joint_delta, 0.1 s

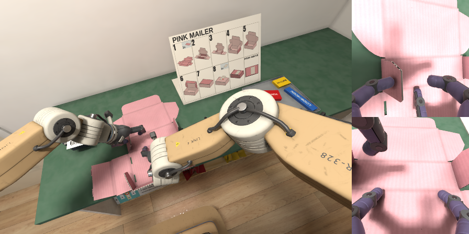R joints 71 -10 -121 71 -48 -54 -104, 475 -24 17, 71 1 -71, 2 -100 0, 93, tips 0 -55 146, 0 55 147. L joints 71 8 -86 57 -55 -16 -135, 519 60 51, 28 -30 -91, 4 -95 32, 49, tips 0 33 131, 0 -32 131. Torso joints 554. Base. Camera 179 -48 610, 55 -12 -83, -31 -95 -7

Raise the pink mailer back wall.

R495498491488515513491498t500498499i500497501 L484433474431541480491499t500500500i500501499
